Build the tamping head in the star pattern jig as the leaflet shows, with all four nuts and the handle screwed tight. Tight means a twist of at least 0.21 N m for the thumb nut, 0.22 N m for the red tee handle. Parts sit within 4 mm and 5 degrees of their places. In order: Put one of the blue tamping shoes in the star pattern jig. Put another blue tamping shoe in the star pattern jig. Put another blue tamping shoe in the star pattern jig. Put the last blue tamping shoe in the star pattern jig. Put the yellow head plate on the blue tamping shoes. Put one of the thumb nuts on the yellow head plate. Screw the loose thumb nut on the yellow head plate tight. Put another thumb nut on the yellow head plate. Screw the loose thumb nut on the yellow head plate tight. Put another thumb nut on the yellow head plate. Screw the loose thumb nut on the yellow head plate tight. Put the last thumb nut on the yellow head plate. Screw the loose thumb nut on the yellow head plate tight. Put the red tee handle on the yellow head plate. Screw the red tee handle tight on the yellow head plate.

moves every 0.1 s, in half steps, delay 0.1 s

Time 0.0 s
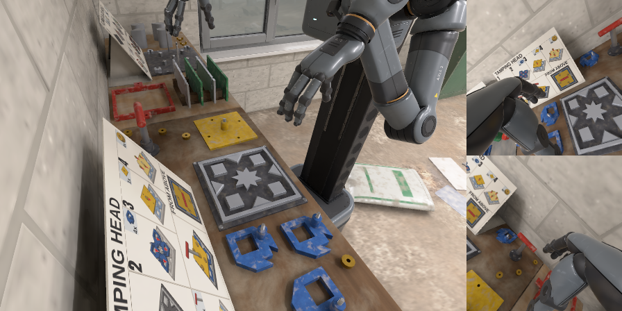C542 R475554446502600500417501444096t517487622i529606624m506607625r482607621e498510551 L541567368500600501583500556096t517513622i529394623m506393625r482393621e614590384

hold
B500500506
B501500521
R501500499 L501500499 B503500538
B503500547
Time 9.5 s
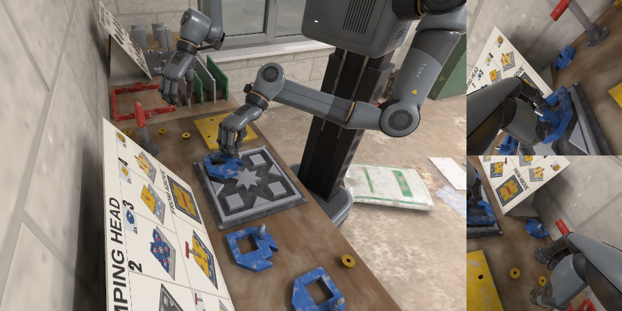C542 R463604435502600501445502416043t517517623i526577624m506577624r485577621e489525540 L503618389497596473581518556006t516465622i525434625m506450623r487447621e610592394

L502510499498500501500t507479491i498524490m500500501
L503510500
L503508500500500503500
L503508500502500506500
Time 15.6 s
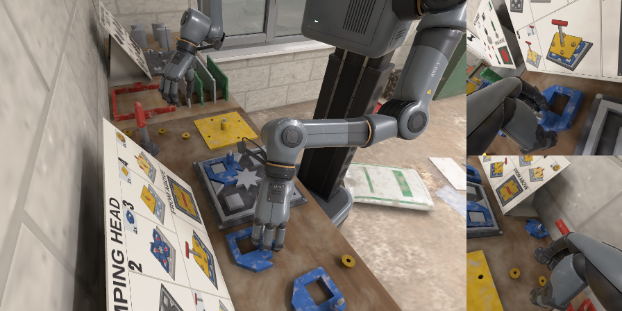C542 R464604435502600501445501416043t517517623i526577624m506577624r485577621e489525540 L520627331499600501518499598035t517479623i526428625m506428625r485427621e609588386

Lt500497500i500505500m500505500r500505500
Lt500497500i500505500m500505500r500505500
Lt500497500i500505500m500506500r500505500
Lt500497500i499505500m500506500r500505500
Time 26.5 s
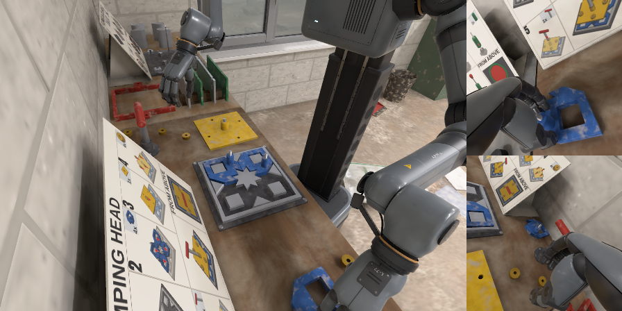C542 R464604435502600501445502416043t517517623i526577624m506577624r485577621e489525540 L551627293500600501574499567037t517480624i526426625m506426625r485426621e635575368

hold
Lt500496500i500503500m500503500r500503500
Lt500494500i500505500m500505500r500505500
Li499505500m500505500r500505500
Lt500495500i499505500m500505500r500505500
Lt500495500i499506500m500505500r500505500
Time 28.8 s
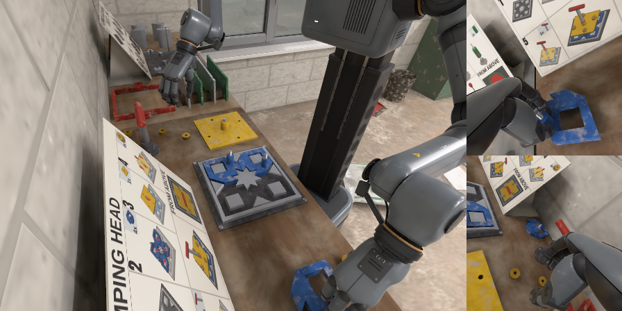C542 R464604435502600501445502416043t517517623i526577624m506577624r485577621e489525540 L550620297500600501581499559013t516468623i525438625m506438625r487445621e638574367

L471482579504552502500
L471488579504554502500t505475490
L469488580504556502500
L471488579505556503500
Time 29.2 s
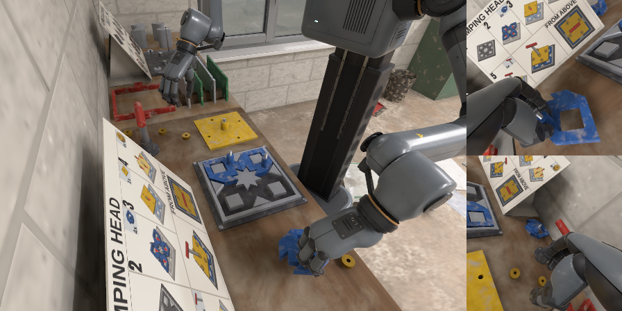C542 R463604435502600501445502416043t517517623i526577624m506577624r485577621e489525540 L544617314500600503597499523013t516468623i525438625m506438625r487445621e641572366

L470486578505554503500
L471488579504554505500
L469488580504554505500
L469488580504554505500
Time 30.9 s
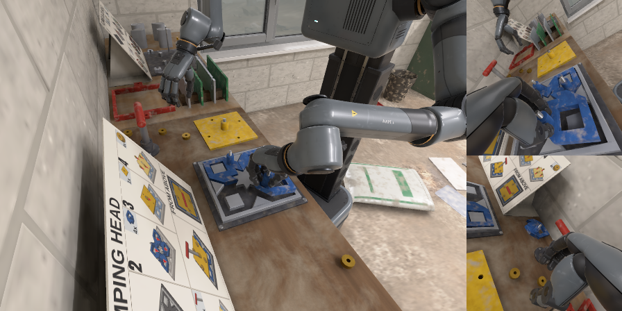C542 R463604435502600501445502416043t517517623i526577624m506577624r485577621e489525540 L526617360498600509563508422013t516468623i525438625m506438625r487445621e622572364

L500502497507494492500
L500502497508494491500
L500502497507494489500
L502500499505496493500
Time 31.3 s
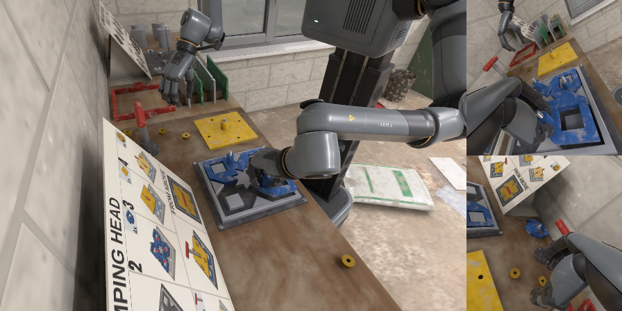C542 R463604435502600501445502416043t517517623i526577624m506577624r485577621e489525540 L526618360504599514566508425013t516468623i525438625m506438625r487445621e620572364

hold
hold
L500498500
L498502501t506475491i498519493
L498504501
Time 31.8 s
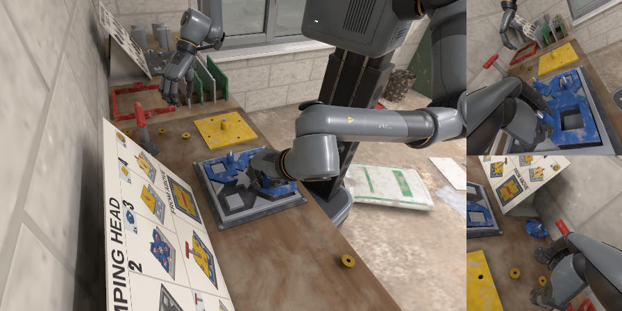C542 R464604435502600501445502416043t517517623i526577624m506577624r485577621e489525540 L526618360505599515567508426013t516468623i525438625m506438625r487445621e619572364

L500506500
L501508502
L501510502
L500510500500500497500
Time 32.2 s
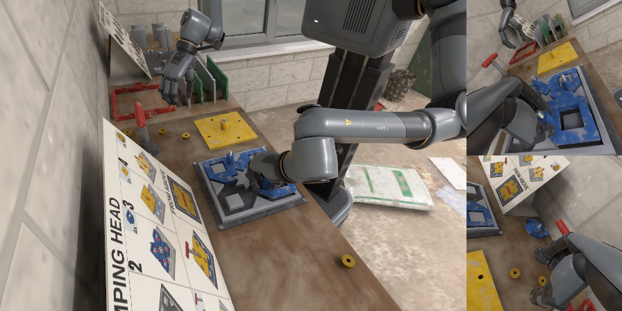C542 R463604435502600501445502416043t517517623i526577624m506577624r485577621e489525540 L526620360505599515567508426013t517468623i525438625m506439624r487445621e619572364

L498508501499500496500
L498508501498500494500
L498508501498500494500
L498508501498500494500
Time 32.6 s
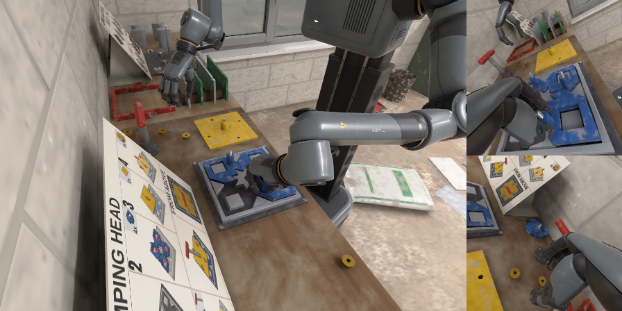C542 R463604435502600501445502416043t517517623i526577624m506577624r485577621e489525540 L526622360508599514567505426013t517468623i525439625m506439624r487445621e618572364

L498508501498500494500
L498508501
L498506501
L501502502
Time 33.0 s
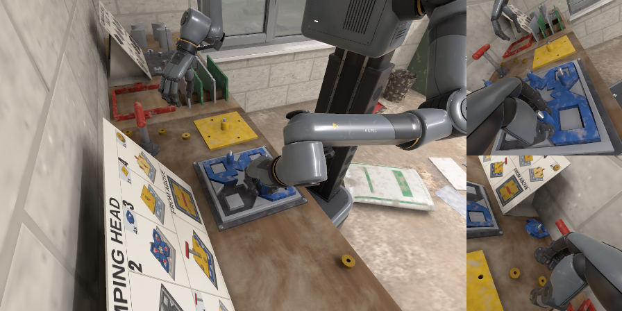C542 R463604435502600501445502416043t517517623i526577624m506577624r485577621e489525540 L526625360512598513567502426013t517468623i525439625m506439624r487445621e616572365

L501502502
hold
hold
L500498500
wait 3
Rt500502500i500498500m500498500r500497500 L500500500t504480493i499515494m500507497
Rt500503500i500499500m500499500r500496500 Lt501492498i499506498m500503499
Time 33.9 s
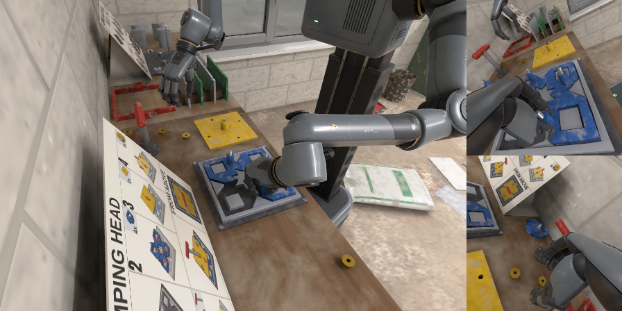C542 R464604435502600501445502416043t517517623i526577624m506577624r485577621e489525540 L526625360512598513567502426013t517468623i525439625m506439624r487445621e616572365

Rt500510499i500495500m500498500 Lt500501500i500499500m500499500
Rt500502500i500497500m500498500 Lt500501500i500499500r500498500
Rt500506499i500497500 Lt500502500i500498500m500498500r500497500
Rt500497500i500500501 Lt500502500i500498500m500498500r500496500
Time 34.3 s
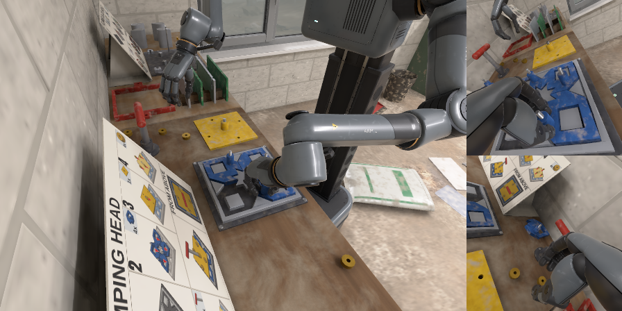C542 R464604435502600501445501416034t517523623i526573624m506574624r485574621e489525540 L526625360512598513567502426017t517470624i525437626m506437624r487445621e616572365

Lt500504500i501495500m500495500r499494500
Rt500497501 Lt500509500i501490499m500489500r499484500
Ri500500499 Lt500509500i501490499
Ri500500499 Li501494499r499489500
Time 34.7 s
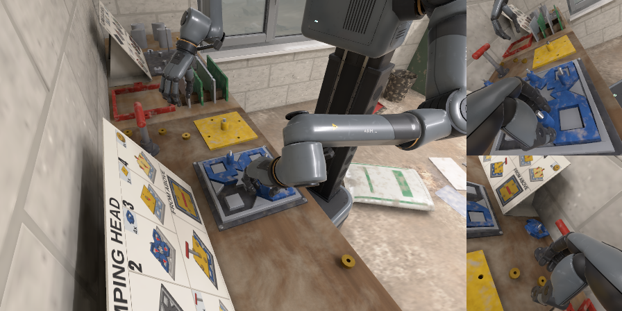C542 R464604435502600501445502416036t517520623i526573625m506574624r485574621e489525540 L526625360512598513567502426030t517476624i526430625m506430625r486433621e616572365

Lm500498500r500495500
hold
R500496497 L500498500
R494476487501504502500 L500478500
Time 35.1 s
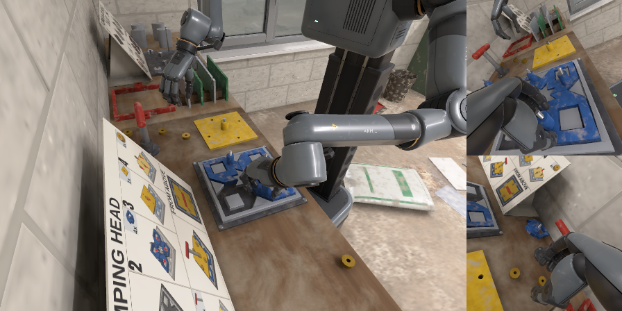C542 R464604435502600501445502416036t517520624i526573624m506574624r485574621e489525540 L526625360512598513567502426039t516481624i526426624m506426625r485426621e616572365

R489452470504508502500 L502456499497498500500
R481444446507514499500 L518442484496486501500
R472446426508520501500 L534438463494472499500
R466458412510522503500 L551456445493460498500
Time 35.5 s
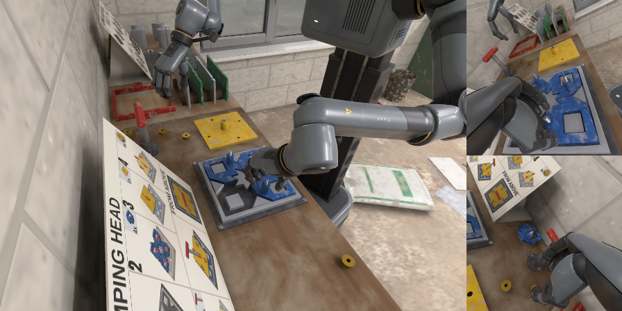C542 R460594426502600504438504422036t517520624i526573624m506574624r485574621e486525534 L528615358511599511573500431039t516481624i526426624m506426625r485426621e619570363

R464472406511522504500 L561480432492450499500
R461486403511522504500e476524379 L567492427490444500500
R460494401511524504500e488518375 L568496425490444500500
R460500401509524505500e499516370 L566500425491444502500
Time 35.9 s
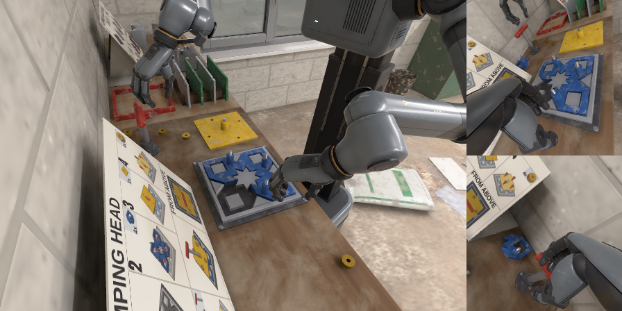C542 R453589408501599511427509432036t517520624i526573624m506574624r485574621e479532510 L540610345508599509591496459039t516481624i526426624m506426625r485426621e638568362

R461508403508522507500e511510369 L564504424491444502500
R467534419508518507500 L566506425491444502500
R474564439505514506500 L567508427492444503500
R484582467 L562512433492446503500
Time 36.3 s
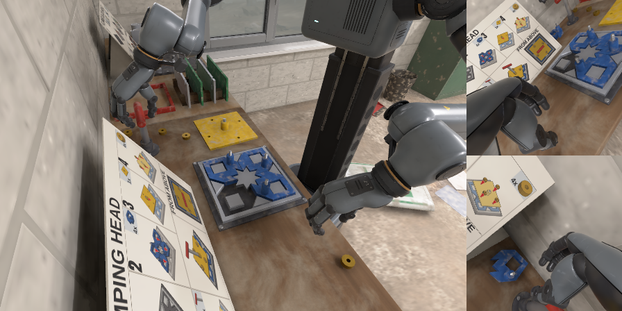C542 R445592387501598518417511445036t517521624i526573624m506574624r485574621e481535482 L555611329504600505600496502039t516481624i526426624m506426625r485426621e654567367

R493586491500502503500 L555518441494452502500
R498576504 L536528461497470502500
R498558504 L515536483498486501500
R498534501 L503528495
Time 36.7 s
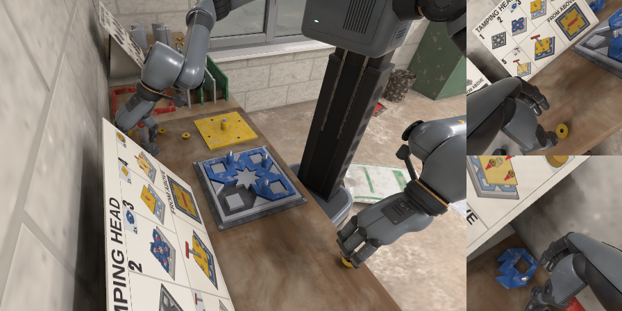C542 R444610383501598519415511448036t517521624i526573624m506574624r485574621e486543474 L566616316499600502593500537039t516481624i526426624m506426625r485426621e662568373

hold
R501502502
hold
hold
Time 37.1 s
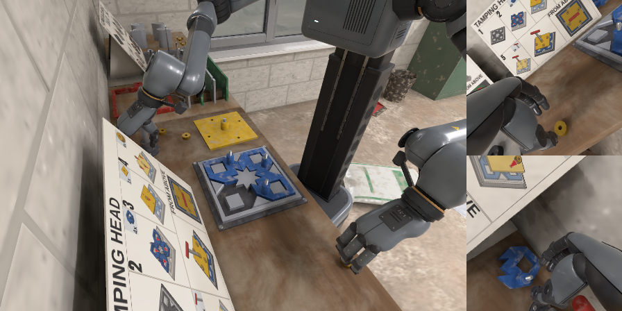C542 R444613383500598519415510448036t517521624i526573624m506574624r485574621e487545474 L567618316500600501593500538039t516481624i526426624m506426625r485426621e661569374

L500500500
R500510500
R500530500
R499546498e511514488
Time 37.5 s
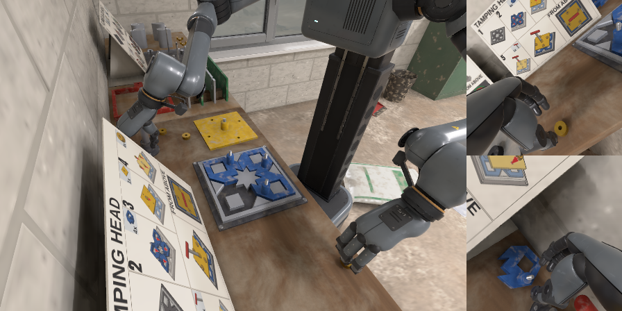C542 R443614383500598519415510448036t517521624i526573624m506574624r485574621e487545473 L566618316500600501593500537039t516481624i526426624m506426625r485426621e661569374

R499550498
R500544497
R500538500
R500526500
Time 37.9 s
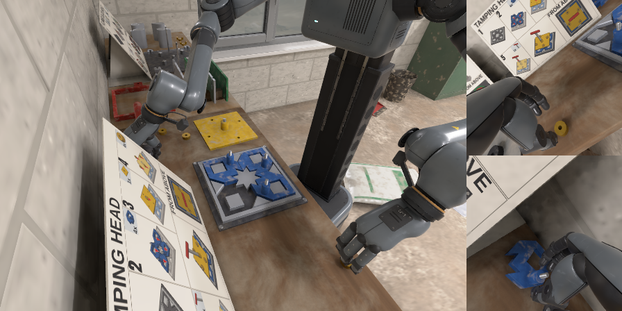C542 R443624383500598519415510448036t517521624i526573624m506574624r485574621e490549470 L567618316500600501593500537039t516481624i526426624m506426625r485426621e662570374

R501514502
hold
hold
R498498501
hold
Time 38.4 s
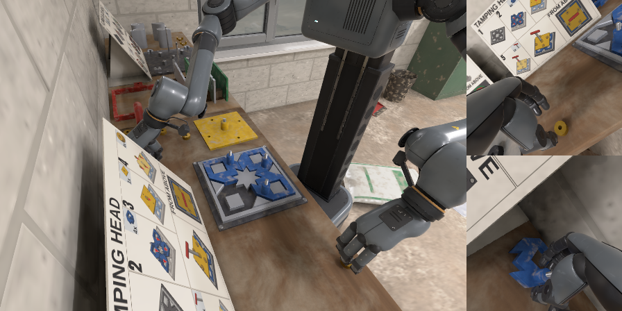C542 R444628383500598519415510448036t517521624i526573624m506574624r485574621e491551470 L567618316500600501593500537039t516481624i526426624m506426625r485426621e662570374

hold
hold
R500498500
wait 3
Rt500506500i500496500m500495500r500495500
hold
Ri500496500m500495500r500495500
